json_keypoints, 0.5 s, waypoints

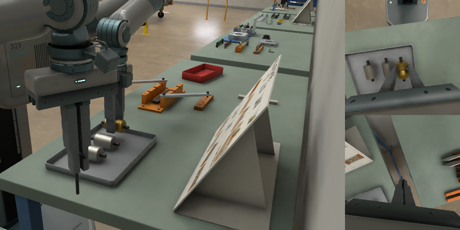R 694 -420 155, 0 0 -100, -39 -92 0, 4. L 520 -76 47, 0 0 -100, -12 99 0, 38. Base. Camera 1052 -806 467, -40 83 -39, 89 45 5
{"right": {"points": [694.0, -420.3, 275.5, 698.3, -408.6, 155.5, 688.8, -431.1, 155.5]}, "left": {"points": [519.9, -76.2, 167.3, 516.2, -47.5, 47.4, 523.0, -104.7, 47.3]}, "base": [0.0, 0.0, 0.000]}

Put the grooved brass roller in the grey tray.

{"right": {"points": [693.9, -419.9, 275.7, 697.4, -410.3, 155.7, 689.6, -428.8, 155.7]}, "left": {"points": [520.1, -74.0, 147.0, 516.9, -50.2, 27.0, 522.6, -97.5, 27.0]}, "base": [0.0, 0.1, -0.001]}
